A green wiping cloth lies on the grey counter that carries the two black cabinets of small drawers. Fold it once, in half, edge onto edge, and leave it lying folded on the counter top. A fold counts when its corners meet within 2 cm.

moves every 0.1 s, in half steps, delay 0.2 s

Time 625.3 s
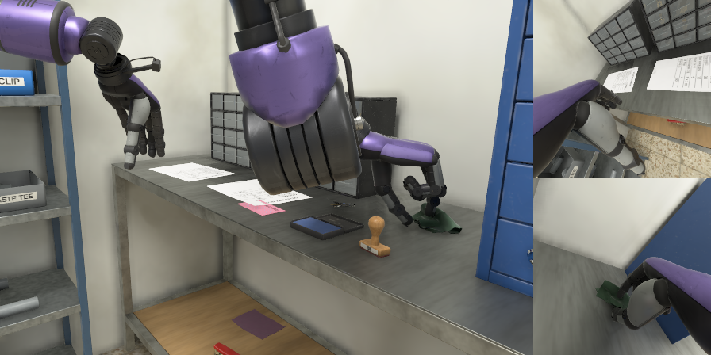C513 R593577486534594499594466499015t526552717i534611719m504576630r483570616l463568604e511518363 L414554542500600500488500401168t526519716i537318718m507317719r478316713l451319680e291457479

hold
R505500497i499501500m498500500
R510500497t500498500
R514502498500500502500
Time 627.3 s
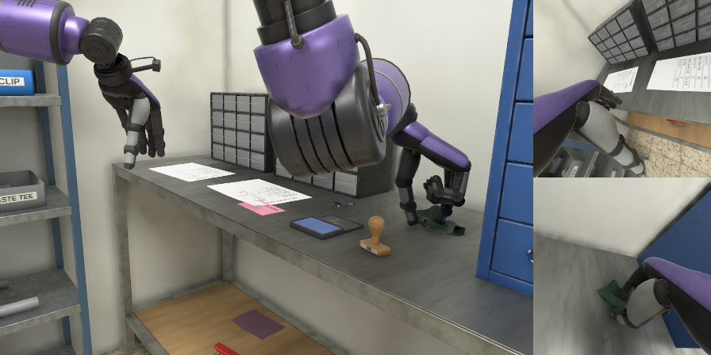C513 R599580486499600500600501499016t527552717i527612719m510576630r483570616l463568604e519514368 L414554542500600500488500401168t526519716i537318718m507317719r478316713l451319680e291457479

Ri500498500m500501500r500500499
Rt499500500i500499500
R500498498t500503499i501496499m500500499l500500499
Rt500501500i500499500m500500501l501500500
R500496498t500503499i500497499m500499500l500500499
Rt501509498i501491498m500500495r500501496l500501496
Rt501516496i502483495m500499494r500500495l501501495
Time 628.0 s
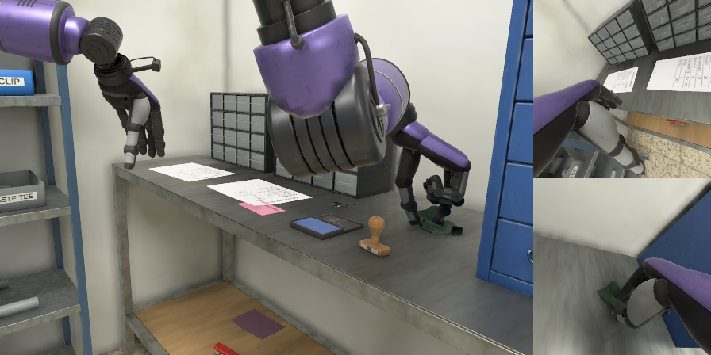C513 R599580486499600500600501499011t527555717i527609719m511576630r483570615l463568604e519514369 L414554542500600500488500401168t526519716i537318718m507317719r478316713l451319680e291457479

Rt501515496i502485496m500500494r500500495l501501496
Rt500511497i501490497m500500494r500500495l501501496
Rm500500494r500501495l501501496
Rm500500495r499501495l501501496
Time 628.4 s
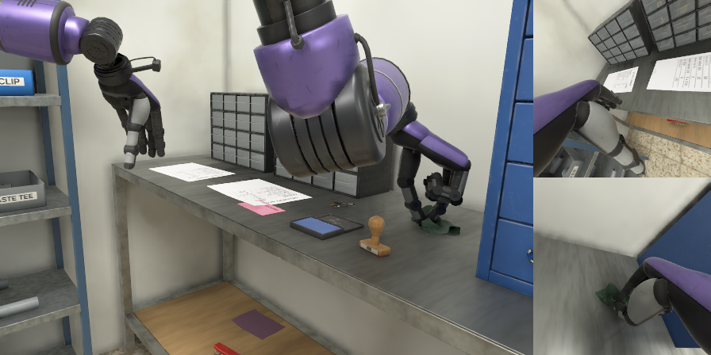C513 R599579486499600500600501499000t527568714i529595715m511576622r483570609l463570598e519514369 L414554542500600500488500401168t526519716i537318718m507317719r478316713l451319680e291457479

Rt501506499i501495499m500500495r499501495l500501496
Rt500504500i500497500m500500495r499501495l500501496
Rt500502500i500499500m500501495r500501495l500501496
Rt500501500i500500501m500501496r500502497l500501497
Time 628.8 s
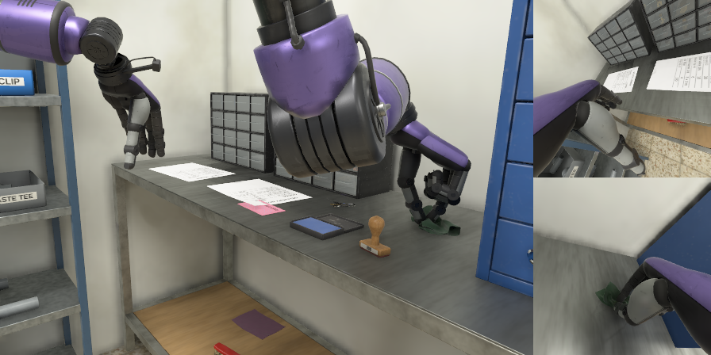C513 R599579486499600500600501499000t527568715i529595716m512576615r483571602l462572592e519514369 L414554542500600500488500401168t526519716i537318718m507317719r478316713l451319680e291457479

Rt500499501i500502501m500502497r500502498l500501498
Rt499497501i499503501r499503499
Rt499496501i499503501m500500501r499502501l501500501
Ri499503501m500499504r500500503l501498504
Rt500498501m499499506r500499505l501498505
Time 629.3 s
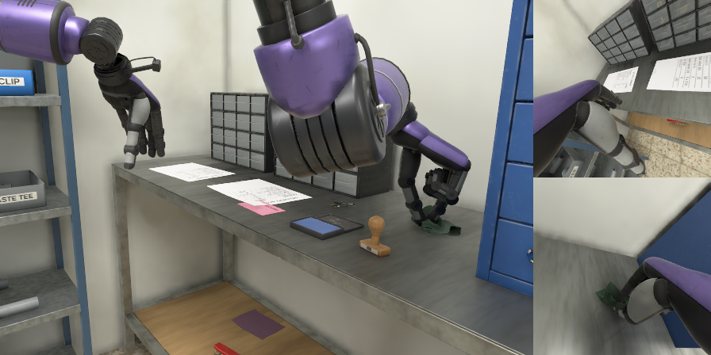C513 R599579486499600500600501499000t527567716i529597717m512579611r483573599l462573589e519514369 L414554542500600500488500401168t526519716i537318718m507317719r478316713l451319680e291457479

Ri500502501m499499506r500499505l501498505
Rm500499505r500499504
Ri500499500
Rm500500502l501500501
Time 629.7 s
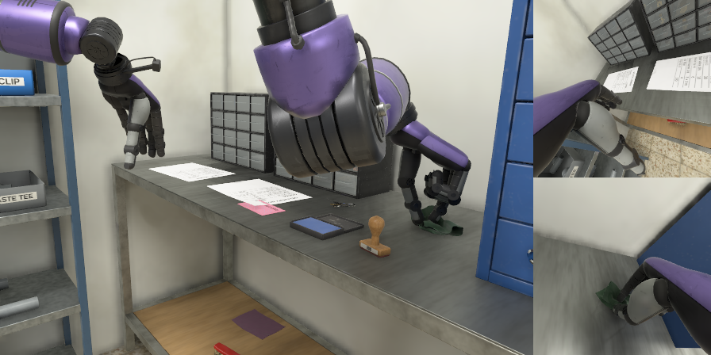C513 R599579486499600500600501499000t526564717i528601719m511577617r483573605l462570595e519514369 L414554542500600500488500401168t526519716i537318718m507317719r478316713l451319680e291457479

Rt500503499i500496499m500500502r500500501l501500502
Rt501508498i501493498m500501499r500500499l501500499
Rt501510497i501491497m500501495r500501496l500501496
Rm500500495r499501495l501501496
Rt501512496i502489496m500500495r499501495l501501496
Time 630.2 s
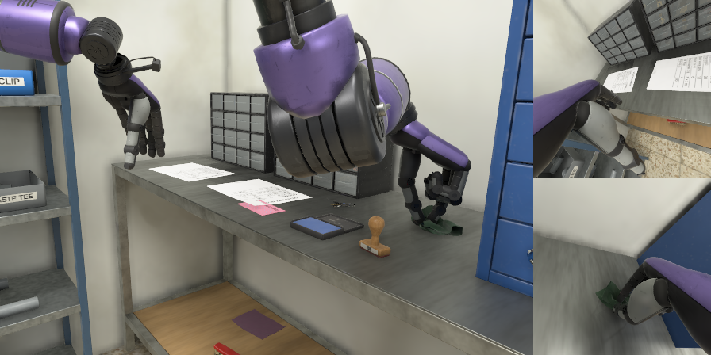C513 R599579486499600500600501499000t527567716i529596718m512577620r483572607l463570597e519514369 L414554542500600500488500401168t526519716i537318718m507317719r478316713l451319680e291457479

Rt501515495i502485495m500501495r499501496l500501497
Rt501516495r500502497l500501497
Ri503485494m500501497r500502497l500501498
Rt502517495i503484494
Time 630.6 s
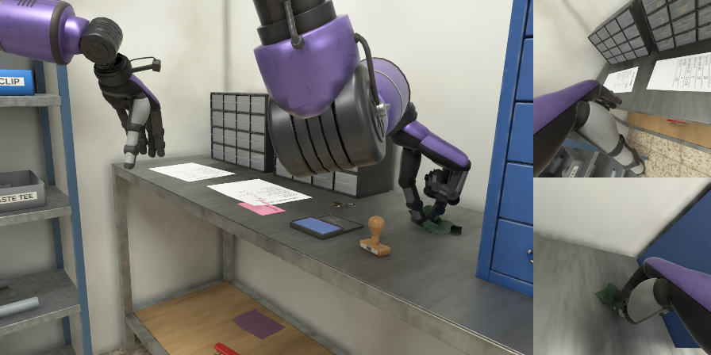C513 R599579486499600500600501499000t527569716i529594718m512578613r482573600l462572591e519514369 L414554542500600500488500401168t526519716i537318718m507317719r478316713l451319680e291457479

hold
hold
R499494496t501517494
R499490496
R498490498l501501500
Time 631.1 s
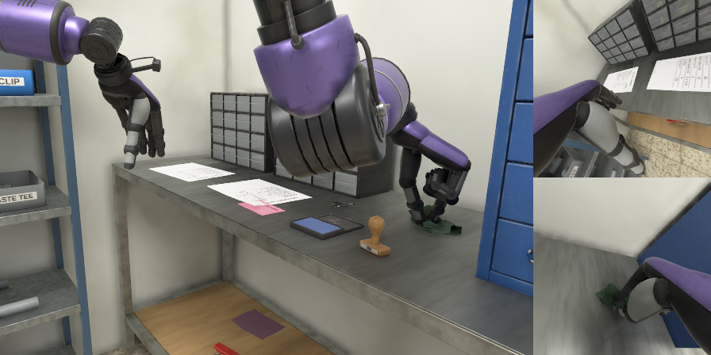C513 R599579486499600500600501499000t527570716i529595718m512579610r482575598l461573589e519514369 L414554542500600500488500401168t526519716i537318718m507317719r478316713l451319680e291457479

R500488498
R500486498
R500484498
R498484498
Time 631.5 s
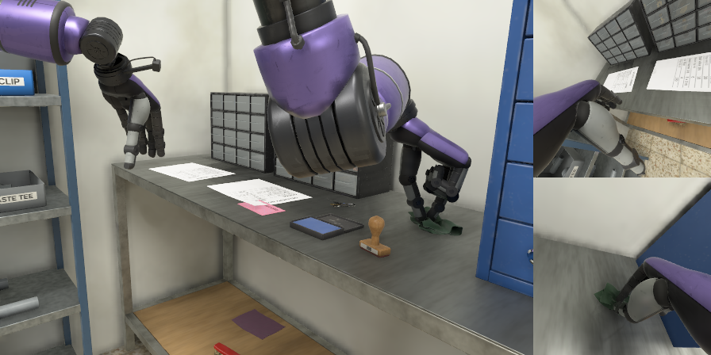C513 R599577486500600500600500499000t527570716i529595718m512579610r482575598l461574589e519514368 L414554542500600500488500401168t526519716i537318718m507317719r478316713l451319680e291457479

R498482498
R500480498
R500484498
hold
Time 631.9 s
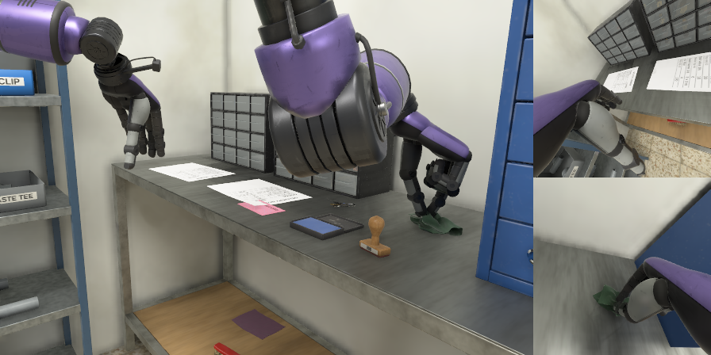C513 R598573486500600500600500499000t527570716i529595718m512579610r482575598l461574589e519514369 L414554542500600500488500401168t526519716i537318718m507317719r478316713l451319680e291457479

hold
hold
hold
hold
hold
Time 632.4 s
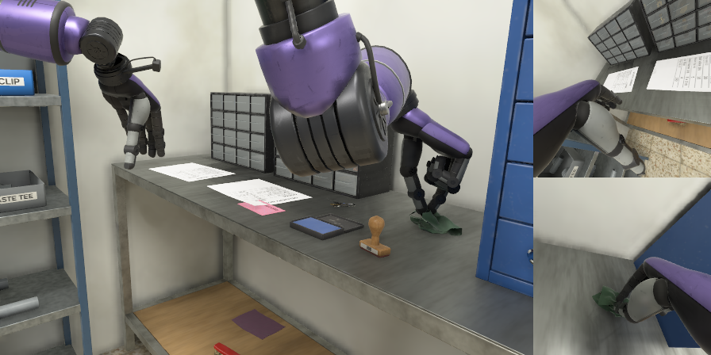C513 R599572486499600500600501499000t527570716i529595718m512579610r482575598l461574589e519514369 L414554542500600500488500401168t526519716i537318718m507317719r478316713l451319680e291457479

hold
hold
hold
hold
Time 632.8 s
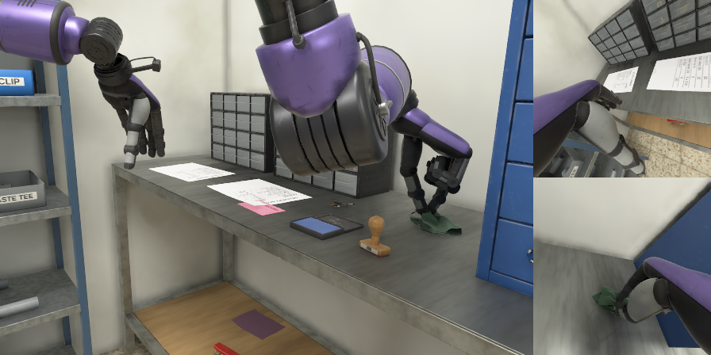C513 R599572486499600500600501499000t527570716i529595718m512579610r482575598l461574589e519514369 L414554542500600500488500401168t526519716i537318718m507317719r478316713l451319680e291457479

R500494498
R502488498
R504482499
R504478499
R504476499
R506476501
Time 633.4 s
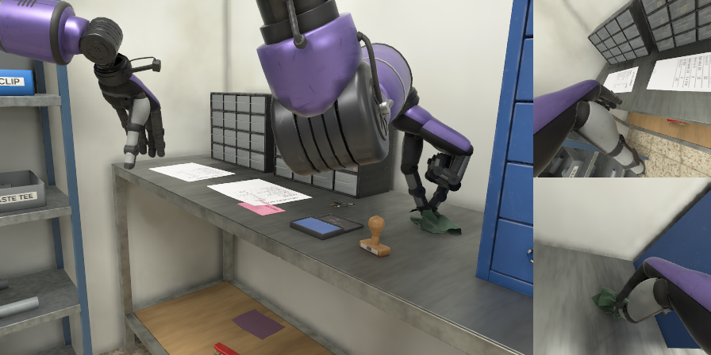C513 R599570486500600500600500499000t527570716i529595718m512579610r482575598l461574589e520514370 L414554542500600500488500401168t526519716i537318718m507317719r478316713l451319680e291457479

R506478501
R504478499498502500500
R503478496e514486532
R502476498
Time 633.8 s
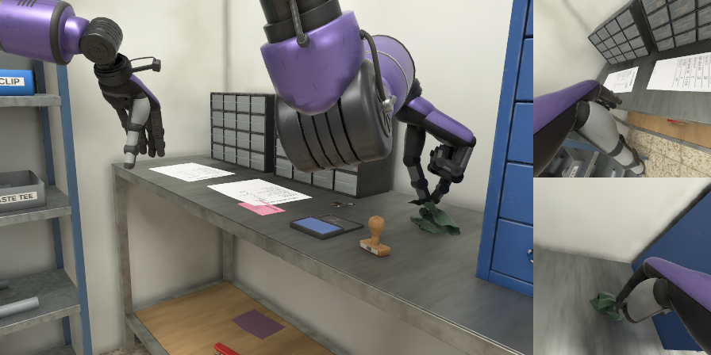C513 R600566487500600500600500499000t527570716i529595718m512579610r482575598l461574589e521513371 L414554542500600500488500401168t526519716i537318718m507317719r478316713l451319680e291457479

R504476499
R504476499
R504476499
R502476498
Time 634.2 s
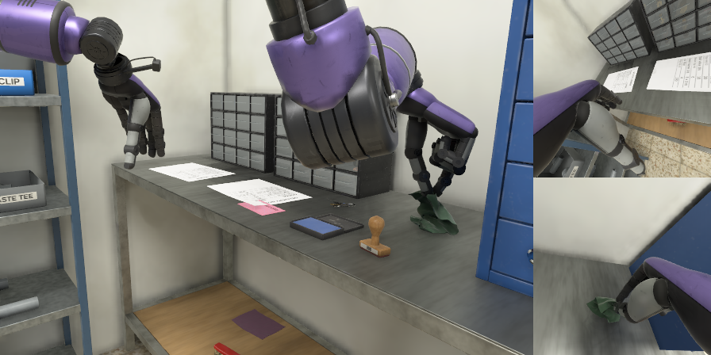C513 R601561487500600500600500498000t527570716i529595718m512579610r482575598l461574589e523512372 L414554542500600500488500401168t526519716i537318718m507317719r478316713l451319680e291456479

R502476498
R500478498
R500480498
R500484498
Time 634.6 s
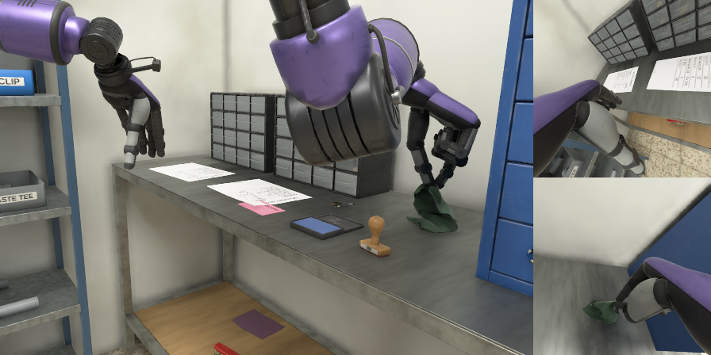C513 R602556487500600500600500498000t527570716i529595718m512579610r482575598l461574589e524511373 L414554542500600500488500401168t526519716i537318718m507317719r478316713l451319680e291456479

R501486496
R501490496
hold
hold
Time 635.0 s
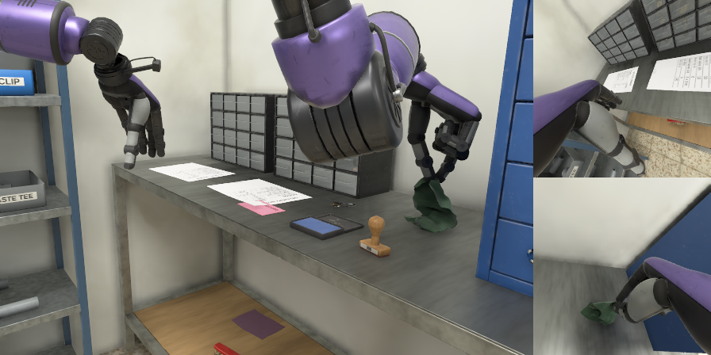C513 R602553487500600500600500498000t527570716i529595718m512579610r482575598l461574589e525511373 L414554542500600500488500401168t526519716i537318718m507317719r478316713l451319680e291456479

hold
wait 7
R498492498
R496486497
R492476497
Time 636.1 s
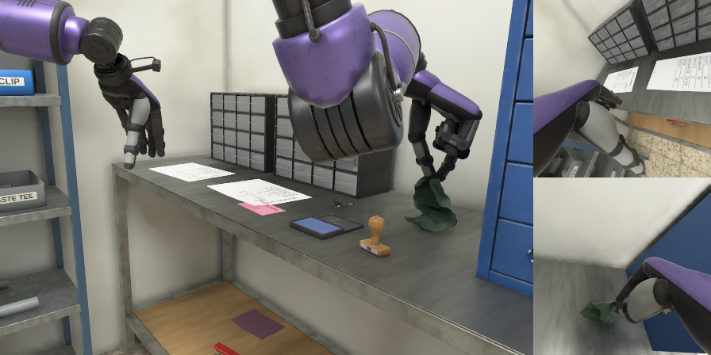C513 R602552487500600499600500498000t527570716i529595718m512579610r482575598l461574589e525511374 L414554542500600500488500401168t526519716i537318718m507317719r478316713l451319680e291456479

R488472496
R486470498
R484474498500500500500
R482476497
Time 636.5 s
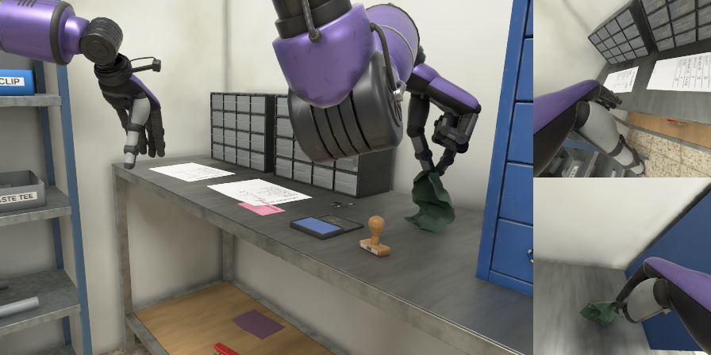C513 R601548487500600500600500498000t527570716i529595718m512579610r482575598l461574589e525511374 L414554542500600500488500401168t526519716i537318718m507317719r478316713l451319680e291456479

R480478497
R476478497
R474482496
R472486496e500494526
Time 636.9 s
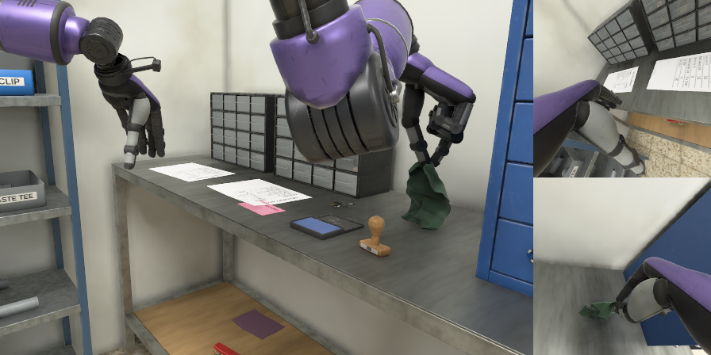C513 R596543487501600500600499498000t527570716i529595718m512579610r482575598l461574589e523511375 L414554542500600500488500401168t526519716i537318718m507317719r478316713l451319680e291456479

R472490496
R472492496
R470494496
R474498496
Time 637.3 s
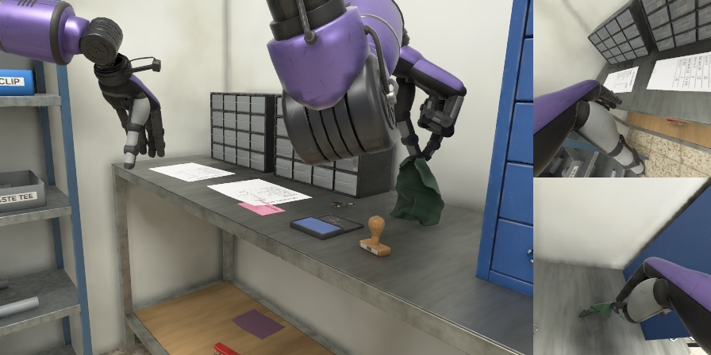C513 R591540486501600500600499498000t527570716i529595718m512579610r482575598l461574589e523511374 L414554542500600500488500401168t526519716i537318718m507317719r478316713l451319680e291457479

R482500496
R495506495
R503514496500498500500
R510520497
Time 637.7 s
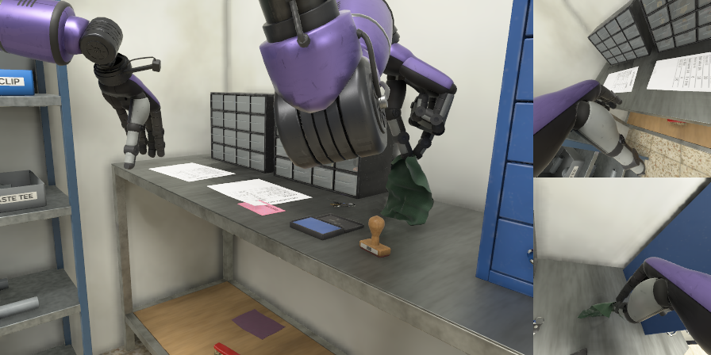C513 R586539486501600500600499498000t527570716i529595718m512579610r482575598l461574589e520513374 L414554542500600500488500401168t526519716i537318718m507317719r478316713l451319680e291457479

R514524498
R518522499
R520524499500500498500
R520522499
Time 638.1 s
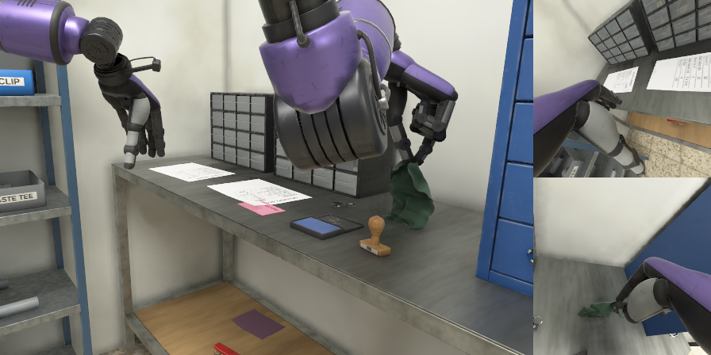C513 R588543486501600500600499499000t527570716i529595718m512579610r482575598l461574589e520513373 L414554542500600500488500401168t526519716i537318718m507317719r478316713l451319680e291457479

R520520499503498496500
R522520499503498496500
R523520497
R523520497503500496500
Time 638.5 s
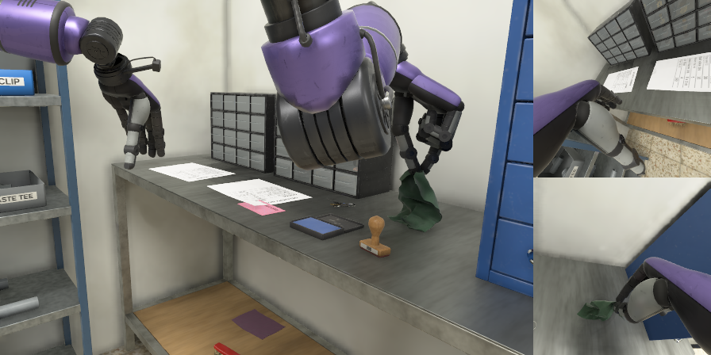C513 R593549487501600499600499500000t527570716i529595718m512579610r482575598l461574589e521513372 L414554542500600500488500401168t526519716i537318718m507317719r478316713l451319680e291457479

R522518499
R524518499e514490518
R525516497501500496500
R525516497
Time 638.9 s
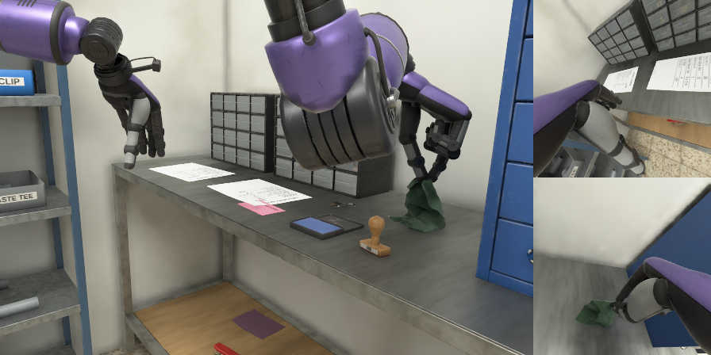C513 R598554487503600500600497500000t527570716i529595718m512579610r482575598l461574589e523512371 L414554542500600500488500401168t526519716i537318718m507317719r478316713l451319680e291457479

R524518499503498496500
R524518499
R525518497
R524516499503500496500
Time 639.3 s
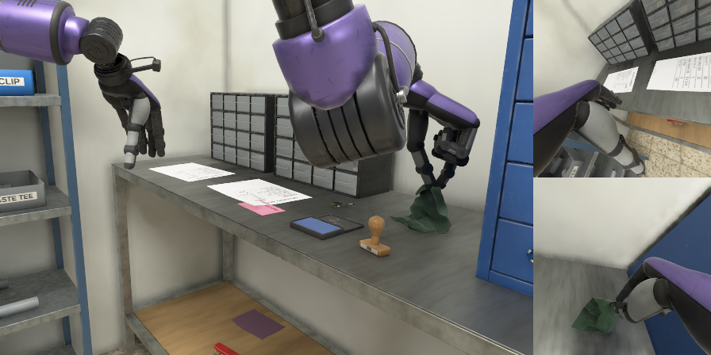C513 R604558487504600499600496501000t527570716i529595718m512579610r482575598l461574589e525511370 L414554542500600500488500401168t526519716i537318718m507317719r478316713l451319680e291457479

R524516499
R522516499
R525516497503498496500
R521514497
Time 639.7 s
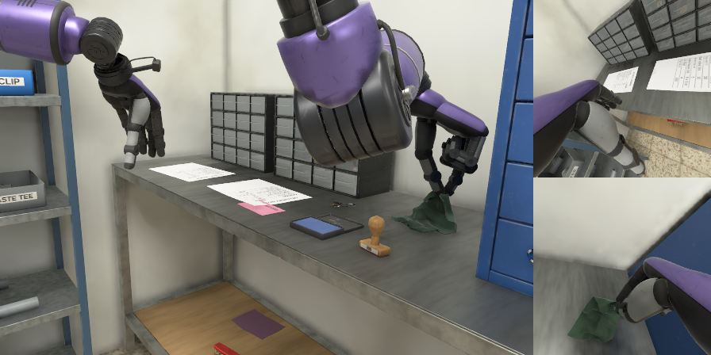C513 R609562488505600499600495501000t527570716i529595718m512579610r482575598l461574589e527511371 L414554542500600500488500401168t526519716i537318718m507317719r478316713l451319680e291457479

R519512497
R512508500
R508504499501500496500
hold
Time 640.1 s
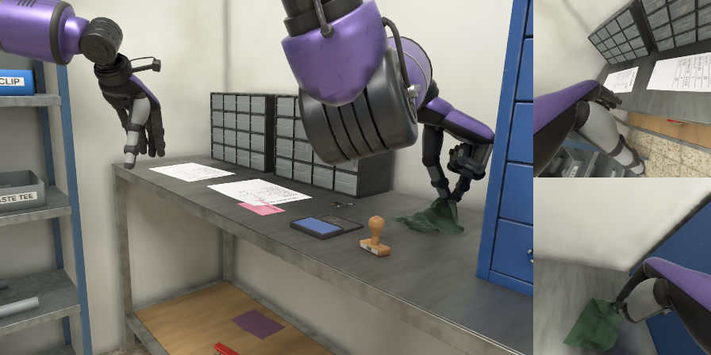C513 R613566488506600500600494502000t527570716i529595718m512579610r482575598l461574589e528510370 L414554542500600500488500401168t526519716i537318718m507317719r478316713l451319680e291457479

hold
hold
hold
hold
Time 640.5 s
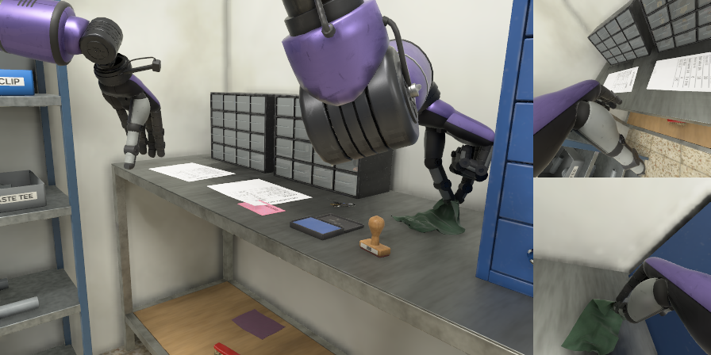C513 R615566488507600500600493502000t527570716i529595718m512579610r482575598l461574589e528510370 L414554542500600500488500401168t526519716i537318718m507317719r478316713l451319680e291457479

hold
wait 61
R500492498
R500484498
R500474498500500498500
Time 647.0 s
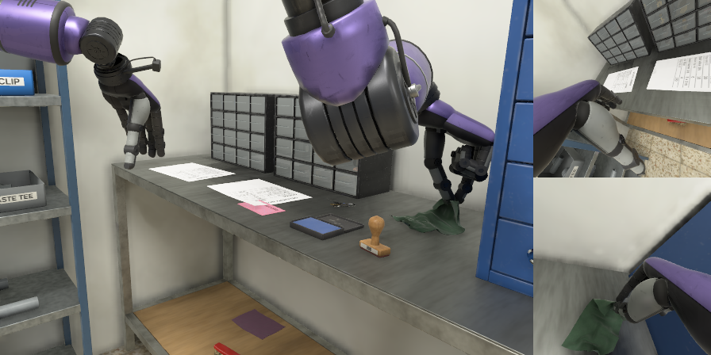C513 R615566488508600500600492502000t527570716i529595718m512579610r482575598l461574589e528510370 L414554542500600500488500401168t526519716i537318718m507317719r478316713l451319680e291457479

R498468498
R498466498501500496500
R500468498
R498468498500500498500e510488530
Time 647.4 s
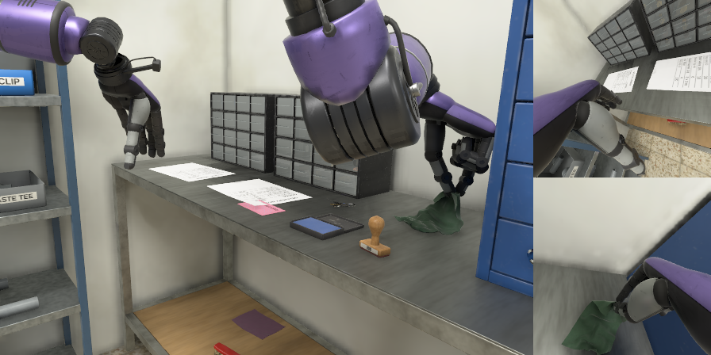C513 R615561488509600500600491502000t527570716i529595718m512579610r482575598l461574589e528510370 L414554542500600500488500401168t526519716i537318718m507317719r478316713l451319680e291457479

R500466498500500498500e512488530
R500466498500500498500e510488532
R500468498498500498500
R501466496498500498500
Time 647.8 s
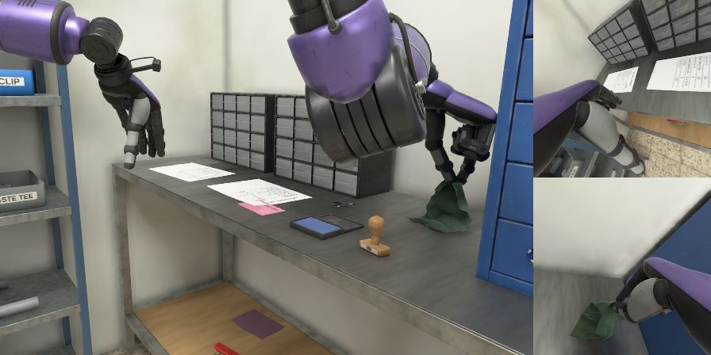C513 R615554488512599501599488502000t527570716i529595718m512579610r482575598l461574589e530509369 L414554542500600500488500401168t526519716i537318718m507317719r478316713l451319680e291456479

R498466498500500498500
R498466498500500498500
R499468496500502498500
R500466498500500498500
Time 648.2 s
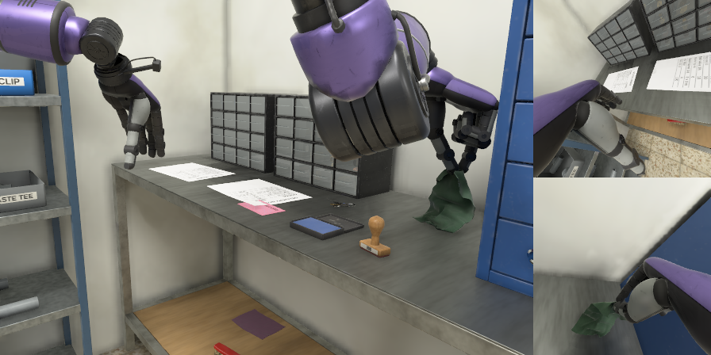C513 R615546488514599501599486502000t527570716i529595718m512579610r482575598l461574589e531508370 L414554542500600500488500401168t526519716i537318718m507317719r478316713l451319680e291456479

R500468498498500498500
R500472498498500498500
R498476498500500498500
R498482498
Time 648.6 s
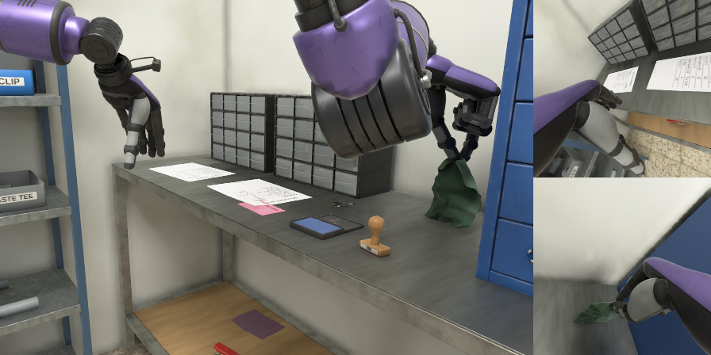C513 R615540488516599501599484502000t527570716i529595718m512579610r482575598l461574589e532508371 L414554542500600500488500401168t526519716i537318718m507317719r478316713l451319680e291456479

R499488496
hold
R500498498
hold
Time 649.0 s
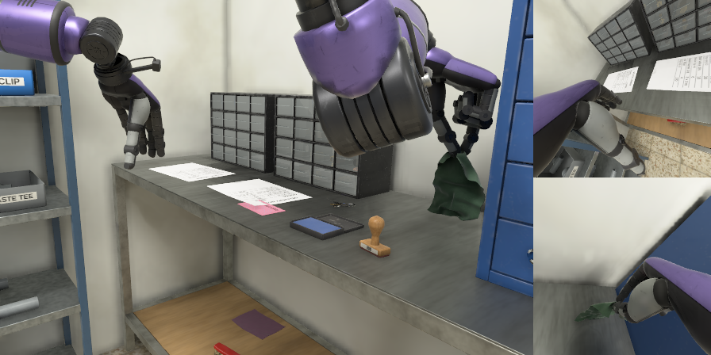C513 R615537488517599501599483502000t527570716i529595718m512579610r482575598l461574589e532508371 L414554542500600500488500401168t526519716i537318718m507317719r478316713l451319680e291456479

hold
R499498496
hold
hold
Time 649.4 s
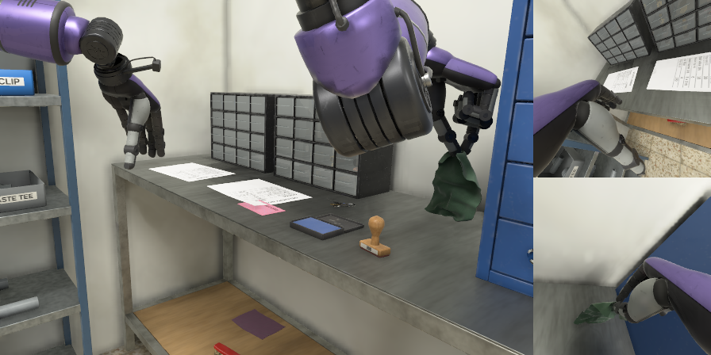C513 R615537488517599501599483502000t527570716i529595718m512579610r482575598l461574589e532507372 L414554542500600500488500401168t526519716i537318718m507317719r478316713l451319680e291457479

hold
hold
hold
hold
